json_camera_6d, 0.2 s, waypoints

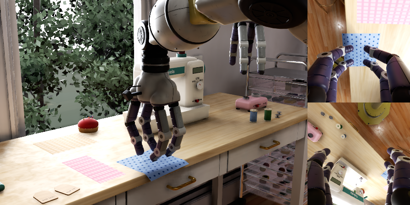R 341 -143 1449, 0 97 23, -3 23 -97, 202, tips 29 -117 235, 29 116 235, -29 116 235, -29 -116 235. L 0 138 1172, -1 97 24, -69 -18 70, 35, tips 30 29 234, 29 -31 235, -29 -32 235, -29 30 234. Camera 1209, 0 -97 -23
{"right": {"position": [0.341, -0.143, 1.449], "rotation": [1.000, 0.006, -0.030, -0.031, 0.228, -0.973], "gripper": 0.202, "thumb": [0.029, -0.117, 0.235], "index": [0.029, 0.116, 0.235], "middle": [-0.029, 0.116, 0.235], "ring": [-0.029, -0.116, 0.235]}, "left": {"position": [0.000, 0.138, 1.172], "rotation": [-0.724, 0.159, -0.671, -0.689, -0.183, 0.701], "gripper": 0.035, "thumb": [0.030, 0.029, 0.234], "index": [0.029, -0.031, 0.235], "middle": [-0.029, -0.032, 0.235], "ring": [-0.029, 0.030, 0.234]}}

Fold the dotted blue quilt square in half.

{"right": {"position": [0.341, -0.143, 1.449], "rotation": [1.000, 0.007, -0.030, -0.031, 0.229, -0.973], "gripper": 0.202, "thumb": [0.029, -0.117, 0.235], "index": [0.029, 0.116, 0.235], "middle": [-0.029, 0.116, 0.235], "ring": [-0.029, -0.116, 0.235]}, "left": {"position": [0.008, 0.132, 1.161], "rotation": [-0.724, 0.155, -0.672, -0.685, -0.278, 0.674], "gripper": 0.034, "thumb": [0.029, 0.030, 0.234], "index": [0.029, -0.030, 0.235], "middle": [-0.029, -0.030, 0.234], "ring": [-0.029, 0.030, 0.234]}}
